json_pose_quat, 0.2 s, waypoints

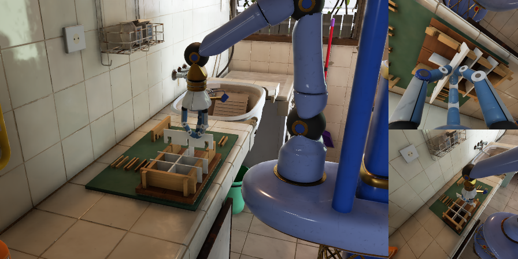R 387 42 140, 0 0 -100, 0 100 0, 0, tips 0 -11 146, 4 4 146, -5 4 145. Base. Camera 46 1035 592, 31 -87 -38, -94 -33 0
{"arm": {"position": [0.387, 0.042, 0.140], "rotation": [0.001, 0.001, 1.000, -0.002], "gripper": 0.000, "thumb": [0.000, -0.011, 0.146], "index": [0.004, 0.004, 0.146], "middle": [-0.005, 0.004, 0.145]}, "base": [0.000, 0.000, 0.000]}

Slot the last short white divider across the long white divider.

{"arm": {"position": [0.387, 0.042, 0.134], "rotation": [0.001, 0.002, 1.000, -0.002], "gripper": 0.030, "thumb": [0.000, 0.015, 0.129], "index": [-0.024, -0.014, 0.118], "middle": [0.023, -0.013, 0.119]}}
